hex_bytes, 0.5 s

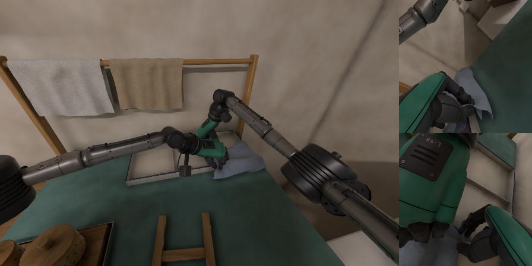R 51 383 466, 31 95 -1, -95 31 -5, 15, tips 15 32 125, 24 62 125, 7 62 126, -10 41 65, -22 39 59. L 75 384 372, 24 94 24, -95 27 -12, 0, tips 15 -37 126, 24 -49 125, 7 -54 127, -10 -40 66, -21 -39 59. Base. Head -6 26. Camera 424, 1 54 84, 100 -1 0

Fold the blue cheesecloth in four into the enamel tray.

7DF8977027C77F082296E7FF7997FC7FC85D7FD80085C7FD80080080E80080080079086A7367E37DA7F2FE98167347A97E88487DE7FB85C7CD8018007C58078007CA800800800800800
